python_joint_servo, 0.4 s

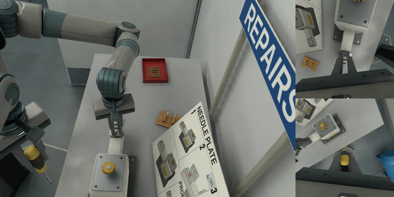R joints 98 36 -74 136 -71 100 -53, 397 -139 291, 0 0 -100, -42 -91 0, 29. L joints 71 31 -72 118 78 -104 27, 511 110 123, 0 0 -100, -83 -55 0, 15. Torso joints 670. Base. Camera 724 -343 870, -15 64 -75, 96 27 4
right.servo_j([1.712, 0.635, -1.292, 2.367, -1.233, 1.738, -0.927])
right.gripper.move(0.029)
left.servo_j([1.235, 0.538, -1.264, 2.062, 1.364, -1.815, 0.466])
left.gripper.move(0.015)
torso.move(0.670)
base.move(0.000, 0.000, 0.000)

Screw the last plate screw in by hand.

right.gripper.move(0.000)
left.servo_j([1.235, 0.536, -1.264, 2.058, 1.365, -1.816, 0.476])
left.gripper.move(0.009)
